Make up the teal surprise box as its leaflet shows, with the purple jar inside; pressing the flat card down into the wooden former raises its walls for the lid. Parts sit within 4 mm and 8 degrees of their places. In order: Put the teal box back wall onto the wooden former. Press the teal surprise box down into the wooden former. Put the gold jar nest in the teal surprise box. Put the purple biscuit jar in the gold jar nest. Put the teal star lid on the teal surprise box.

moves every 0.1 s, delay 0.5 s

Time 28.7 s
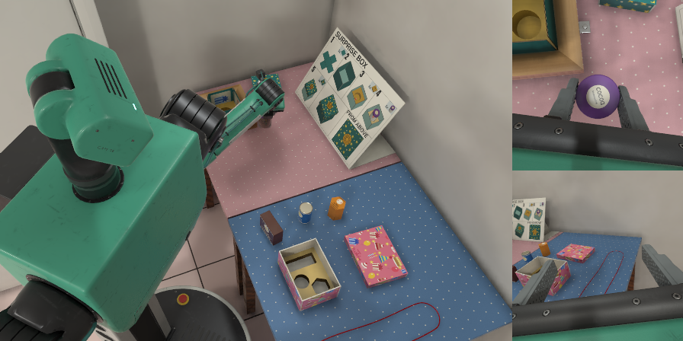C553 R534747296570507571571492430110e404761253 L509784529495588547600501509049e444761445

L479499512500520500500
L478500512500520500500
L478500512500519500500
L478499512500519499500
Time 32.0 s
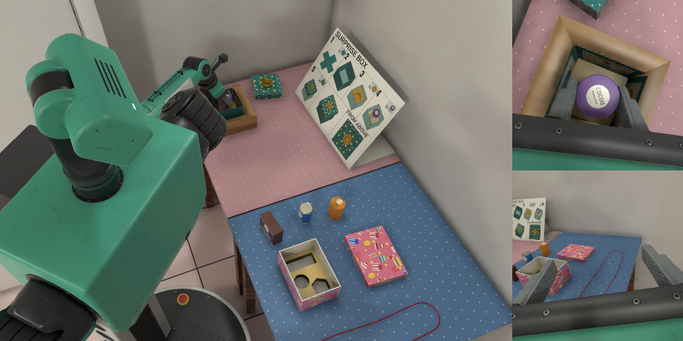C553 R534747296570507571571492430110e404761253 L475794549539588526554500416049e410738454

hold
hold
L500500500500500500510
L500500500500500500506
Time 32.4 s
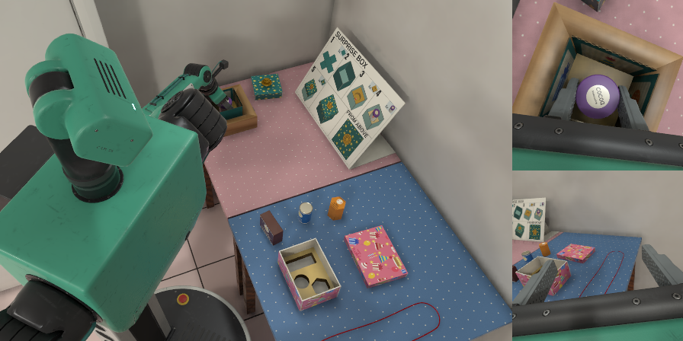C553 R534747296570507571571492430110e404761253 L475800549539588526554500416049e411740453

L500498499
L499489499
L497478498
L497469498
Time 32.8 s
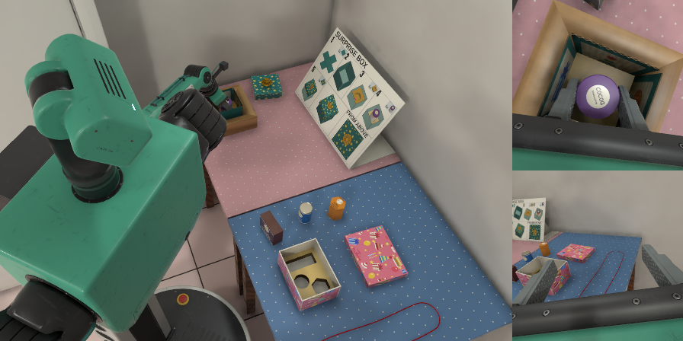C553 R534747295570507571571492430110e404761253 L475800549539588526554500416059e411740453

L499465500500499500500
L508468508500498500500e501492512
L519474518499497501507e513494523
L529486527498495502500
